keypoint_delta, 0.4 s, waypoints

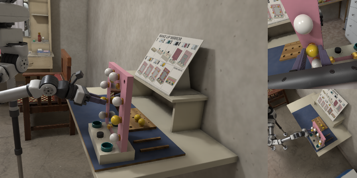R -112 335 922, 89 32 31, 33 0 -94, 32. Base. Camera 501, 2 28 96, 100 -7 0

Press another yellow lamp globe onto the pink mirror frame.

R505501501502500493497500508 B500500500
